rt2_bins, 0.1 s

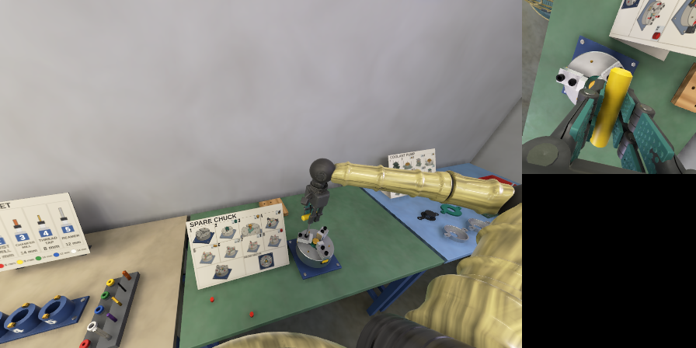R 515 -436 266, -1 0 -100, 100 -4 -1, 20. Base. Camera 131 -36 834, 76 -33 -57, -40 -92 0

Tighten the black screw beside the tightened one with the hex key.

0 129 128 128 129 126 169 255 128 128 128
